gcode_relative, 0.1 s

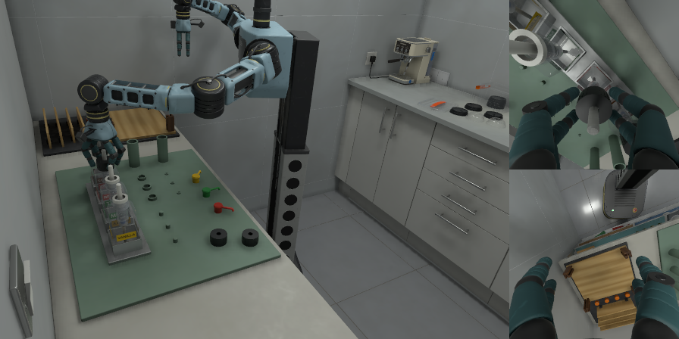R 340 -332 348, 0 0 -100, 0 100 0, 112, tips 19 -66 131, 19 66 131, -19 66 131, -19 -66 131. L 562 405 175, 0 0 -100, 91 -42 0, 40, tips 19 28 131, 19 -28 131, -19 -28 131, -19 28 131. Base. Camera 299 1469 736, -15 -86 -48, -99 14 6

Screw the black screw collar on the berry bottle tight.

T2 G91 G1 X0.0 Y0.0 Z0.0 A0.0 B0.0 C12.0 S39.8
